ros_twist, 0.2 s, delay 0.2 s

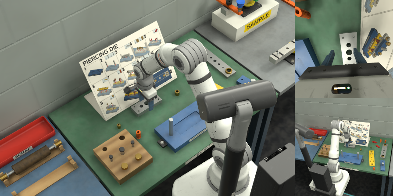R 562 53 50, 2 0 -100, 100 5 2, 62. Base. Camera -519 674 1556, 56 -33 -76, -55 -83 -5

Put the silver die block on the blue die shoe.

twist: {linear: {x: 0.030, y: -0.016, z: 0.023}, angular: {x: 0.02, y: 0.00, z: -0.01}}
gripper: {position: 0.076}
cmd_vel: {linear: {x: 0.000, y: 0.000}, angular: {z: 0.00}}
